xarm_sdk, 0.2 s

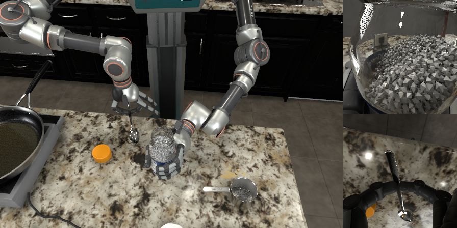R 491 -159 78, -1 5 -100, -7 100 5, 1, tips 0 -13 130, 23 94 136, 0 6 130, -23 97 134. L 760 -67 128, 80 -59 -8, -59 -80 1, 23, tips 0 28 143, 23 -12 142, 0 -13 144, -23 -18 144. Base. Camera 1130 -45 757, -68 4 -73, 6 100 0
right.set_servo_cartesian([490.9, -158.8, 78.2, 177.0, -0.4, -176.0])
right.set_gripper_position(8)
right.move_thumb(0.0, -12.8, 130.0)
right.move_index(23.0, 93.9, 136.0)
right.move_middle(0.0, 6.1, 130.4)
right.move_ring(-23.0, 97.2, 134.0)
left.set_servo_cartesian([760.5, -66.7, 127.6, 176.2, -85.4, -32.7])
left.set_gripper_position(153)
left.move_thumb(0.0, 27.9, 143.0)
left.move_index(23.0, -12.3, 142.4)
left.move_middle(0.0, -12.5, 143.8)
left.move_ring(-23.0, -17.7, 144.0)
base.move(0.0, 0.0, 0.0)

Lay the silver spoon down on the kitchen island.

right.set_servo_cartesian([489.7, -158.9, 77.6, 177.0, -0.2, -176.0])
right.set_gripper_position(0)
right.move_thumb(0.0, -8.7, 127.4)
right.move_index(23.0, 93.2, 136.7)
right.move_middle(0.0, 1.0, 127.9)
right.move_ring(-23.0, 96.8, 133.7)
left.set_servo_cartesian([759.6, -68.1, 128.5, 176.7, -84.8, -33.1])
left.set_gripper_position(53)
left.move_thumb(0.0, 0.0, 132.3)
left.move_index(23.0, -6.1, 140.8)
left.move_middle(0.0, 0.9, 139.6)
left.move_ring(-23.0, -6.5, 141.1)
